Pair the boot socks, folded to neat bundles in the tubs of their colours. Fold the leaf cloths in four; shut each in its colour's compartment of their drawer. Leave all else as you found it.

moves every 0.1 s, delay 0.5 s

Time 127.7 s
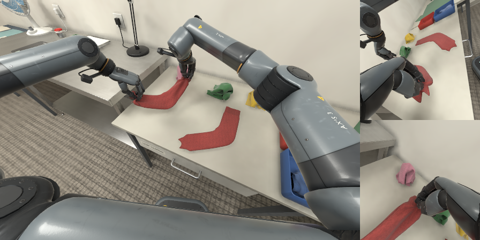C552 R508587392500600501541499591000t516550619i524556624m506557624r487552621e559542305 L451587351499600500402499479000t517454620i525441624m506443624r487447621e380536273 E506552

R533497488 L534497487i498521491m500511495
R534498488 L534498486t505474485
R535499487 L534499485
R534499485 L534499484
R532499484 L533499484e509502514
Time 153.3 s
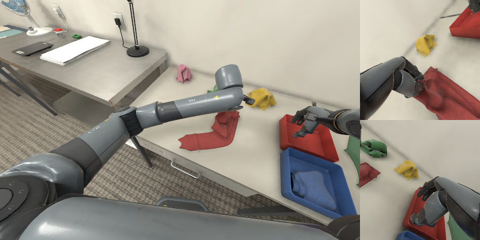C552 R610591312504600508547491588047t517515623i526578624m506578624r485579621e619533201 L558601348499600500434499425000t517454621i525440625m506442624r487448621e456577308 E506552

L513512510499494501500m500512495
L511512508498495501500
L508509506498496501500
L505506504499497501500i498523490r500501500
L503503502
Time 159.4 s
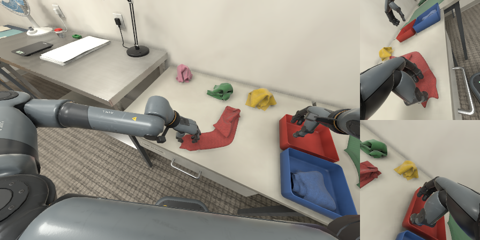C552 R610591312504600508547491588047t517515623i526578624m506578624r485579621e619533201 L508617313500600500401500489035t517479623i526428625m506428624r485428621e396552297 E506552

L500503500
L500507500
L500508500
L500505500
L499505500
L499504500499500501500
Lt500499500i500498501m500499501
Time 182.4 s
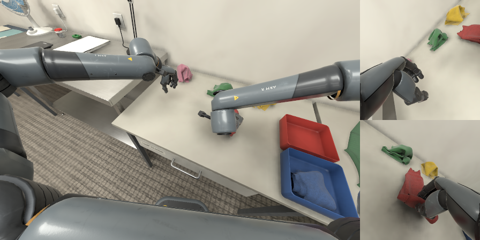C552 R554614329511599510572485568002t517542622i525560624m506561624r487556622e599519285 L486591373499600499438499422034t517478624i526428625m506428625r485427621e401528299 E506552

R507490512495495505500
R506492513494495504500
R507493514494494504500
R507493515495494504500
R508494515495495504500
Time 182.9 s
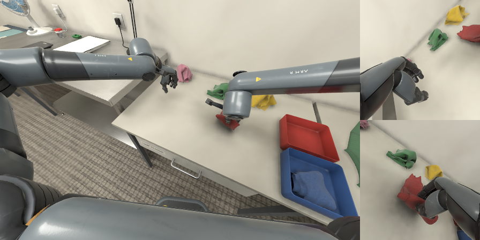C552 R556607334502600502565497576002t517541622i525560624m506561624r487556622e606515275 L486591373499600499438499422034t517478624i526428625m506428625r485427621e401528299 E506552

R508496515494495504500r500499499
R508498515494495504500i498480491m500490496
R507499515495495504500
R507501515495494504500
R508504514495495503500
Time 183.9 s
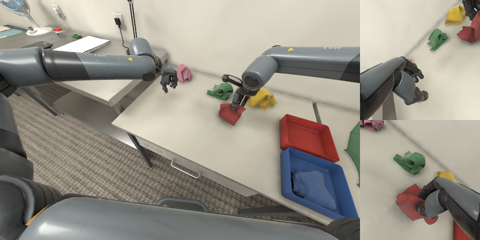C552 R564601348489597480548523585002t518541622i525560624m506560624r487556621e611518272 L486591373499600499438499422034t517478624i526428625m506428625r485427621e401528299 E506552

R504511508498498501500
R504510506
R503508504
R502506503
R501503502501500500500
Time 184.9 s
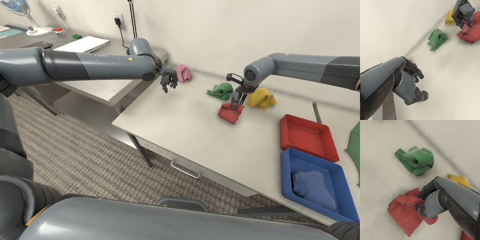C552 R569610358487594468537535586002t518541622i525559624m506560624r487555621e608527279 L486591373499600499438499422034t517478624i526428625m506428625r485427621e401528299 E506552

hold
R501500502t504529484i498481492
R503500505501501499500t502517492i499488496m500494498r500502500
R504501507503502499500t500497499i500500499m500502500r499508500
R505501508504503499500t499491501i500502500m500501501r499506500
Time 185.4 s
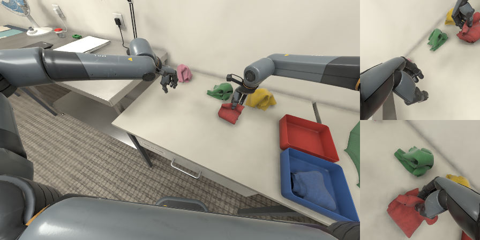C552 R569611359487594469537534587002t518541622i525559624m506560624r487555621e607526279 L486591373499600499438499422034t517478624i526428625m506428625r485427621e401528299 E506552

R506500510504502498500t499485502i501508501m500507501r499509500
R506499510504502498500t499489502i500505501m500504501r500503500
R504499508504501498500t500490500i501508500m500507500r499507500
R503499506504501498500t500499500i500501500m500501500r500502500
R501498503504501498500t500495500i501506500m500506500r499506500
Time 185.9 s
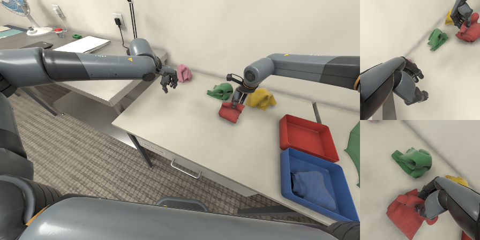C552 R571611361487595471539531587006t517538622i525560624m506561624r486560621e607526280 L486591373499600499438499422034t517478624i526428625m506428625r485427621e401528299 E506552

R500497500504501499500t500499500i500502500m500502500r500503500
R500494499503501498500t500493500i501507500m500507500r499507500
R499492499503501498500t500499500i500501500m500501500r500502500
R498490498504501498500t500494500i501506500m500506500r499506500
R499489497504501498500t500498500i500501500m500502500r500501500
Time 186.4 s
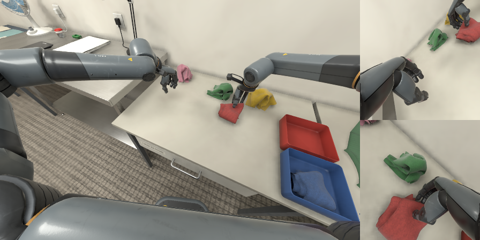C552 R573611366490597479543523587026t517525624i525568625m506568625r486568621e606526280 L486591373499600499438499422034t517478624i526428625m506428625r485427621e401528299 E506552

R499486497503501498500t500494500i501505500m500506500r500505500
R498485496503501498500t500498500i500501500m500501500r500501500
R498485497503501499500t500496500i500505500m500504500r500504500
R498486497502500499500t500498500i500502500m500501500r500502500
R498489497502500499500t500497500i500503500m500503500r500503500
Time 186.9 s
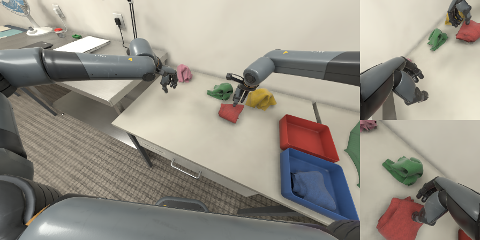C552 R573607365493599486545516588039t516519624i526575625m506575625r485575621e607523279 L486592373499600499438499422034t517478624i526428625m506428625r485427621e401528299 E506552

R499491497i500502500r500502500
hold
hold
hold
R496500495503501498500t501498500i500501500m500501500r500501500
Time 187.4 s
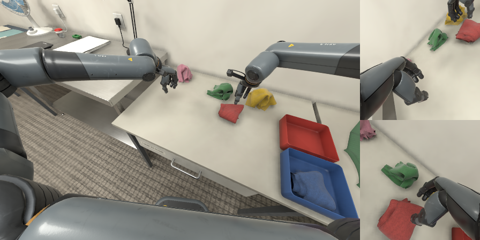C552 R572600364496599491546510588048t516514624i526579625m506579625r485579621e608520275 L486591373499600499438499422034t517478624i526428625m506428625r485427621e401528299 E506552

R492501489507501495500i500502500m500502500r500502500
R489502484511502493500t500497500i500502500m500503500r500503500
R487504481513502492500t500498500i500502500e497491498
R487506481514502492500t500497500i500502500m500503500r500503500e494492502
R488508483514502492500i500502500
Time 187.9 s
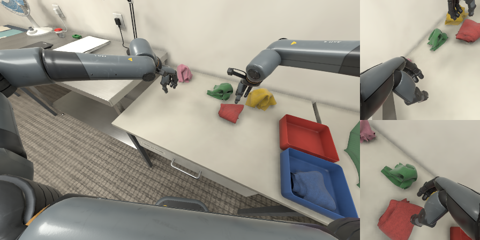C552 R572598363496600492547509588051t516513624i527581625m506581625r484581621e609519274 L486592373499600499438499422034t517478624i526428625m506428625r485427621e401528299 E506552

R490511486513502492500t500497500i500503500m500502500r500502500
R492514488512502493500i500502500
R493519489511501494500t500499500r500501500
R493523490509500494500
R495524494507500496500
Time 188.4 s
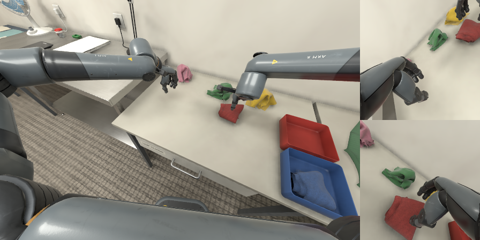C552 R566600355509598515549483585058t517509624i527584625m506584625r484585621e608515273 L486591373499600499438499422034t517478624i526428625m506428625r485427621e401528299 E506552

R498521498504500497500
R500517499
R501511500
R501506501
R501502500
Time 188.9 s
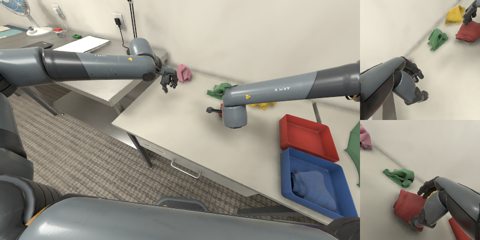C552 R562609350521592534547460579062t517507624i527586625m506586625r484586621e603518281 L486591373499600499438499422034t517478624i526428625m506428625r485427621e401528299 E506552

hold
R500499500501500500500
R500500500
R500500499500500500500
R500500500t500502500i500498500m500498500r500498500
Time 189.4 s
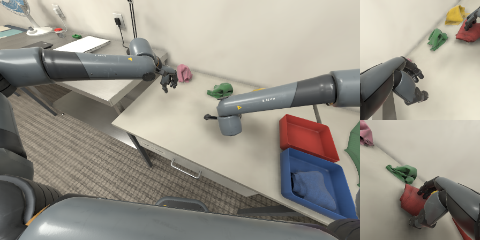C552 R562616350523591536546457578062t517507624i527586625m506586625r484586621e600523286 L486591373499600499438499422034t517478624i526428625m506428625r485427621e401528299 E506552

R501502500t500505500i500497500r501494500
R501505500t500502500i500498500m500498500r500498500
R501505501t500502500i500499500r500496500
R501503502t501511499i499493499m500496499r500495500
R502504502t502523497i499487499m500492499
R502504503t502527495i499484498m500490498r500496500
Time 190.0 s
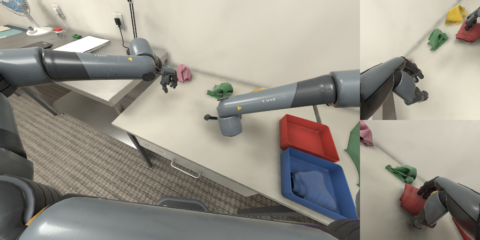C552 R563616350523590536546457577061t517508624i527586625m506585625r484586621e600524286 L486591373499600499438499422034t517478624i526428625m506428625r485427621e401528299 E506552

R502502502t503532490i498480496m500486498r501494500
R502501502t502525491i499482496m500486498r501491500
R502501502t501515495i499486497m500489499r501490500
Rt501510497m500491499r501492500
R501502501t501506498i499489498r501494500
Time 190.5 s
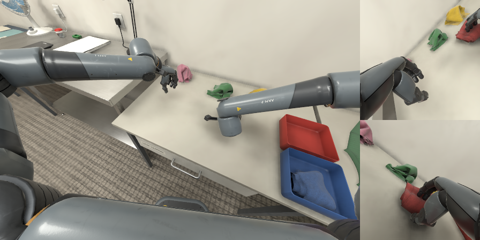C552 R563618350523590536546457578041t518521623i526577624m506580624r485578621e600525286 L486591373499600499438499422034t517478624i526428625m506428625r485427621e401528299 E506552

R501502502t501509497i499488497m500492498r500495500
Rt501512496i499487497m500491498r500496500
Rt501508498i499490498m500493499r500497500
Rt501512496i499488496m500492498r500497500
Rt503525489i498480493m500488496r500497500
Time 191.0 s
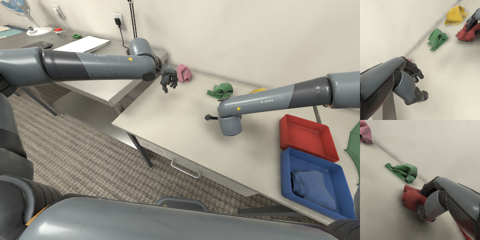C552 R564618351523590537546457577010t518540619i525566624m506568624r486567621e600525286 L486591373499600499438499422034t517478624i526428625m506428625r485427621e401528299 E506552

R501502501t503526488i498480492m500488495
Rm500488495
Ri498479492m500487495r500497499
Rt503525488
Ri498478492
Rm500486495
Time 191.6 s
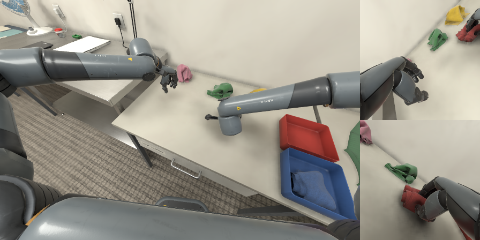C552 R564618352523590537546457577009t518539620i525564624m506565625r486561621e600525286 L486591373499600499438499422034t517478624i526428625m506428625r485427621e401528299 E506552

Rt503525487r500497500
Rt503526487i498477491
hold
Rr500497499
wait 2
R500497501
R500491501
R500485500499499501500m500486494
R500479499
R501476499499498501500
R501476499499497501500
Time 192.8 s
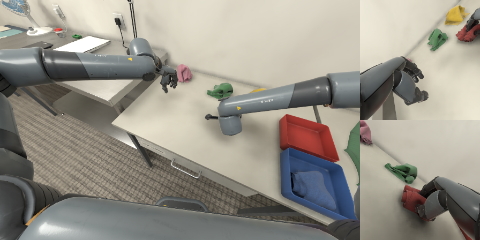C552 R564618352523590537546457577008t518540621i525564625m506565625r486559622e600525286 L486591373499600499438499422034t517478624i526428625m506428625r485427621e401528299 E506552

R502477499499496501500
R503477499499496500500
R504477498499496500500
R504477498499496501500
R504478498499496501500
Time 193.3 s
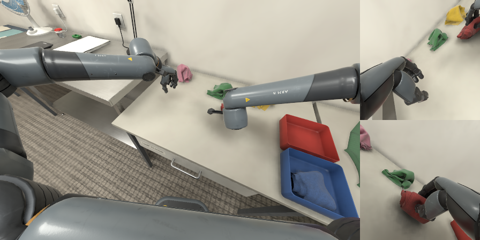C552 R565608352521591536545459579008t518540621i525564625m506564625r486558622e603520281 L486591373499600499438499422034t517478624i526428625m506428625r485427621e401528299 E506552

R504478498499496500500
R504480497499496500500e507491480
R504482498499497501500
R503486498499498501500
R503490499499498500500
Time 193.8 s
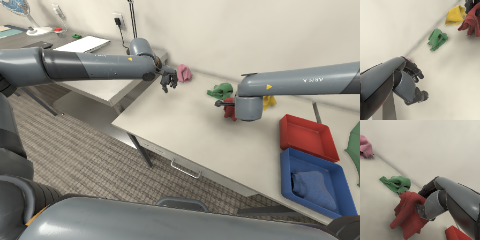C552 R566596351517592535540461583008t518540621i525564625m506564625r486558622e609514271 L486591373499600499438499422034t517478624i526428625m506428625r485427621e401528299 E506552

hold
hold
L500500500
hold
hold
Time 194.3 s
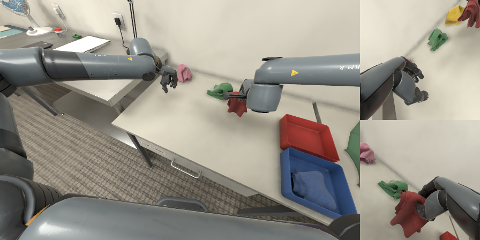C552 R568587350514593534535463586008t519540621i525564625m506564625r486558621e613510261 L486591373499600499438499422034t517478624i526428625m506428625r485427621e401528299 E506552

hold
hold
hold
hold
hold
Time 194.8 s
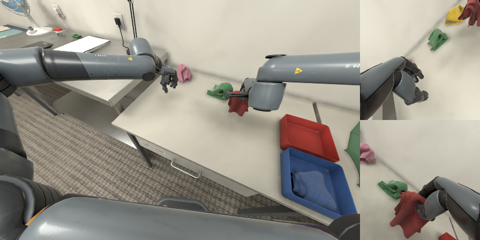C552 R568586350514593534535463586008t519540621i525564625m506564625r486558621e613510260 L486591373499600499438499422034t517478624i526428625m506428625r485427621e401528299 E506552

hold
hold
hold
hold
hold
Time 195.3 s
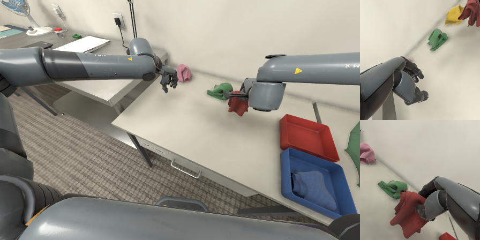C552 R568586350514593534535463586008t519540621i525564625m506564625r486558621e613510260 L486591373499600499438499422034t517478624i526428625m506428625r485427621e401528299 E506552

R500499499 B501500495
B504500481
L501500500 B507500462
R502501501 B510500446
R504501500 L504500501 B511499437
B512499435
Rt503527486 B511499441
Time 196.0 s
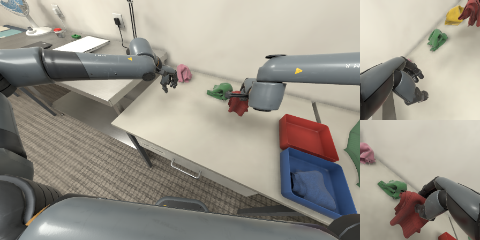C552 R568586350514593534535463586008t519540621i525564625m506564625r486558621e613510260 L487591373500600499438499422034t517478624i526428625m506428625r485427621e401528298 E506552

B509499453
R498499500 L498500499 B506500468
B503500486
R497499500 L497500499
hold
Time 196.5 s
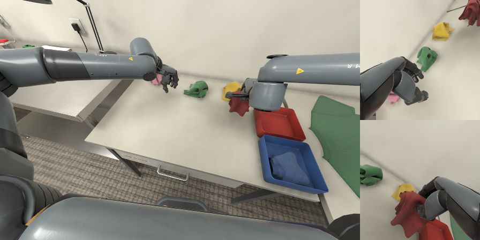C552 R569586349514593534535463586008t518540621i525564625m506564625r486558621e612510261 L487591373499600499438499422034t517478624i526428625m506428625r485427621e399528296 E506552

hold
hold
hold
hold
hold
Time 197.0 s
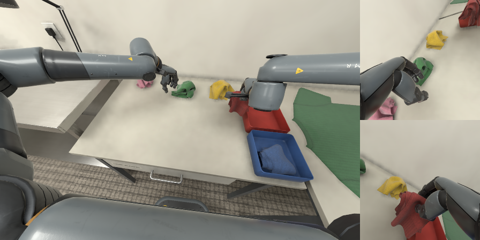C552 R568586350514593534535463586008t517540621i525564625m506564625r486558621e613510259 L486591373499600499438499422034t517478624i526428625m506428625r485427621e401528299 E506552

hold
hold
hold
Re505509499
Re510517497
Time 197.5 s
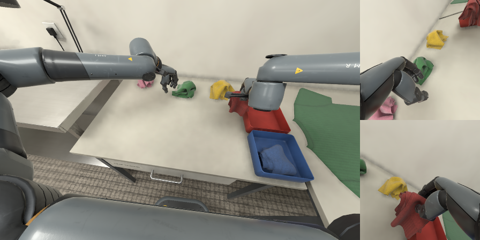C552 R568586350514593534535463586008t517540621i525564625m506564625r486558621e613510260 L486591373499600499438499422034t517478624i526428625m506428625r485427621e401528299 E506552

Re511521497
Re510521497
Re509521497
Re507520498
R499500500e506519499 L499500500
Re506518498
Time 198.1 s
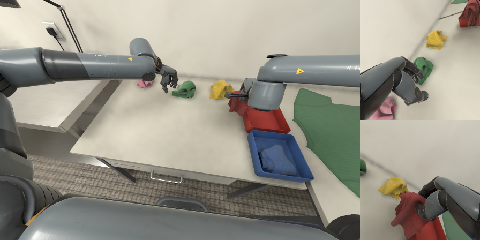C552 R568586350514593534535463586008t517540621i525564625m506564625r486558621e615514259 L487591373499600499438499422034t517478624i526428625m506428625r485427621e401528299 E506552

Re506520498
Re505520498
R500500500e505521498
Re505521497
Re504520497
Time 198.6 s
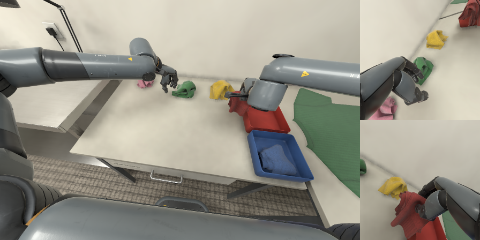C552 R568586350514593534535463586008t517540621i525564625m506564625r486558621e620524258 L486591373499600499438499422034t517478624i526428625m506428625r485427621e401528299 E506552

Re503523498
Re503527498
Re502527498
Re500529498
R500500500e500531497 L500500500
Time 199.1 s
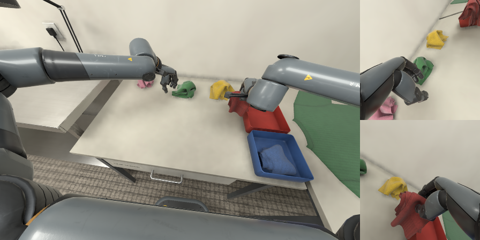C552 R568586350514593534535463586008t517540621i525564625m506564625r486558621e622535257 L486591373499600499438499422034t517478624i526428625m506428625r485427621e401528299 E506552

Re498532497
Re495537498
R507499499501499500500e499524490
R517498498501497500500e506503479
R528496497502494499500
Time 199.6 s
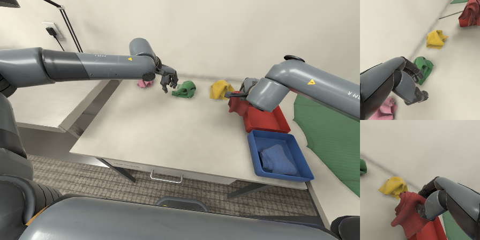C552 R568586350514593534534463586008t517540621i525564625m506564625r486558621e623549256 L486591373499600499438499422034t517478624i526428625m506428625r485427621e401528299 E506552

R537496496503492499500
R540496496503491499500
R538497497503490500500
R534497499503490500500e500455466
R530498500503490500500e496463476 L499500500
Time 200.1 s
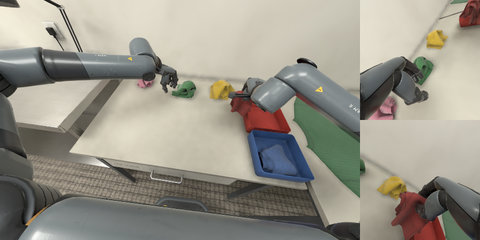C552 R572585349513593535533463587008t517540621i525564625m506564625r486558621e623561251 L486591373499600499438499422034t517478624i526428625m506428625r485427621e401528299 E506552

R526498502503490500500i498477491e495472483
R522499503503490500500e496481488
R518500503504491499500e498493492
R514501504506493499500m500486494r500498499e500502494
R512502505509496500500e503517493
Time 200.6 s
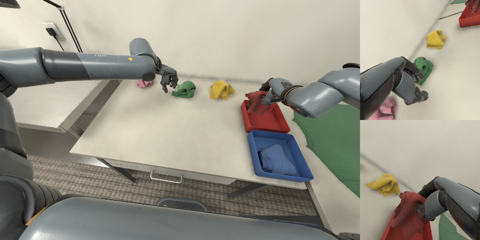C552 R591584348508591541517458589007t518540621i525564625m506564625r486558621e627540230 L486591373499600499438499422034t517478624i526428625m506428625r485427621e401528299 E506552

R510504506512498500500e505538491
R508507506514500500500r500498500e505555488 L501499500
R506510507514500500500e500563491
R504512506514500500500e494563492
R502515505515500500500e489561491
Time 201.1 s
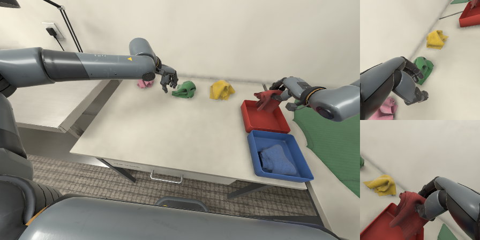C552 R602583350502587549502451587007t519540621i525563625m506564625r486558621e626532224 L486591373499600499438499422034t517478624i526428625m506428625r485427621e401528299 E506552

R501517503514500500500e484557492
R500520502512500499500e481552494 L499500499
R499521500509500499500e481543495
R499518500507500500500
R499512500505500500500
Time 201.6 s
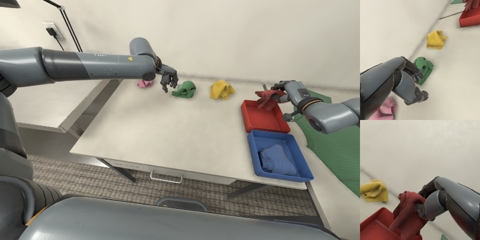C552 R606587354501573568501432573007t519540621i525564625m506564625r487557622e626559219 L486591373499600499438499422034t517478624i526428625m506428625r485427621e401528299 E506552

hold
R500501499
hold
L500500500
hold
